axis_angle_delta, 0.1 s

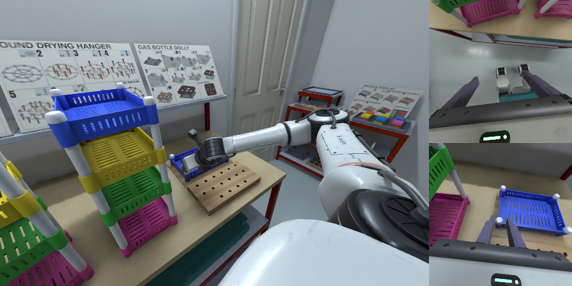R 556 -416 100, 69 -16 -70, -22 -98 0, 34. L 281 117 232, 0 0 -100, 0 -100 0, 128. Base. Head -51 30. Camera 127 -70 531, 55 -67 -50, -77 -63 0

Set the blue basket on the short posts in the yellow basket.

right position: -1.5 -1.3 2.2; rotation: -0.12 0.99 0.03 0.1
left position: 0.0 0.0 0.0
base: 0.0 0.0 0.0
